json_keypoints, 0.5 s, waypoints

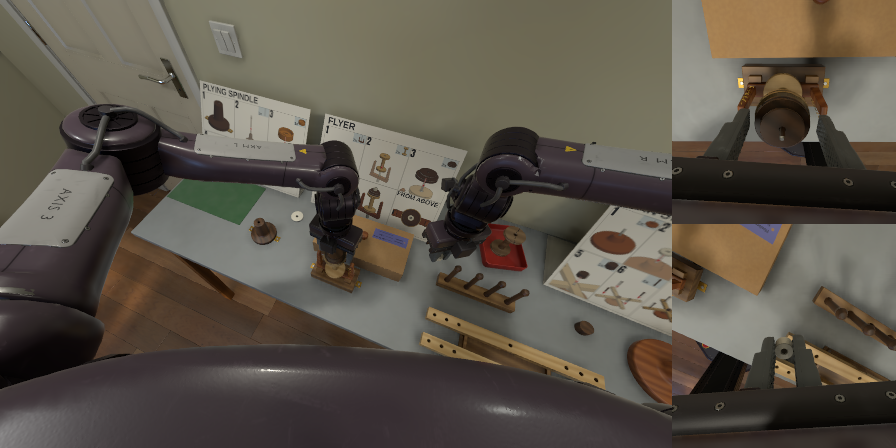R 398 -219 215, 0 0 -100, 25 -97 0, 17. L 422 19 159, 0 0 -100, -42 -91 0, 66. Base. Head 3 57. Camera 126 2 756, 54 3 -84, 5 -100 0
{"right": {"points": [398.4, -218.3, 335.1, 393.4, -200.9, 215.0, 402.7, -236.3, 215.1]}, "left": {"points": [421.4, 18.6, 278.9, 403.3, -20.6, 158.9, 439.7, 57.8, 158.9]}, "base": [0.0, 0.0, 0.000], "head": [0.053, 1.001]}

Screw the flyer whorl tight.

{"right": {"points": [398.5, -218.1, 334.8, 395.7, -208.7, 214.8, 400.7, -228.0, 214.8]}, "left": {"points": [421.9, 19.2, 278.2, 404.5, -8.5, 158.2, 439.0, 47.1, 158.2]}, "base": [0.3, 0.2, 0.000]}
